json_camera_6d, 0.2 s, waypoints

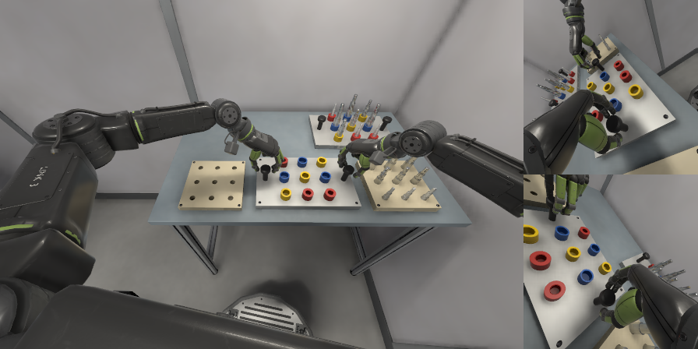R 285 -18 624, 0 64 77, -50 -67 55, 37, tips 15 20 124, 24 73 125, 6 73 125, -10 41 61, -22 40 55. L 13 -21 626, 0 64 77, -100 3 -3, 38, tips 15 -20 124, 24 -73 125, 6 -73 125, -10 -41 61, -22 -39 55. Base. Camera 551, 0 -63 -77
{"right": {"position": [0.285, -0.018, 0.624], "rotation": [-0.868, 0.386, -0.313, -0.497, -0.668, 0.553], "gripper": 0.037, "thumb": [0.015, 0.020, 0.124], "index": [0.024, 0.073, 0.125], "middle": [0.006, 0.073, 0.125], "ring": [-0.010, 0.041, 0.061], "little": [-0.022, 0.040, 0.055]}, "left": {"position": [0.013, -0.021, 0.626], "rotation": [0.039, 0.772, -0.635, -0.999, 0.029, -0.027], "gripper": 0.038, "thumb": [0.015, -0.020, 0.124], "index": [0.024, -0.073, 0.125], "middle": [0.006, -0.073, 0.125], "ring": [-0.010, -0.041, 0.061], "little": [-0.022, -0.039, 0.055]}, "base": [0.000, 0.000, 0.000]}

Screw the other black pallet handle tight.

{"right": {"position": [0.284, -0.018, 0.624], "rotation": [-0.675, 0.567, -0.472, -0.738, -0.523, 0.427], "gripper": 0.038, "thumb": [0.015, 0.020, 0.124], "index": [0.024, 0.072, 0.125], "middle": [0.006, 0.072, 0.125], "ring": [-0.010, 0.041, 0.063], "little": [-0.021, 0.039, 0.059]}, "left": {"position": [0.013, -0.021, 0.625], "rotation": [0.333, 0.730, -0.597, -0.943, 0.261, -0.206], "gripper": 0.038, "thumb": [0.015, -0.020, 0.124], "index": [0.023, -0.073, 0.125], "middle": [0.006, -0.072, 0.125], "ring": [-0.010, -0.041, 0.063], "little": [-0.021, -0.039, 0.057]}, "base": [0.000, 0.000, 0.001]}
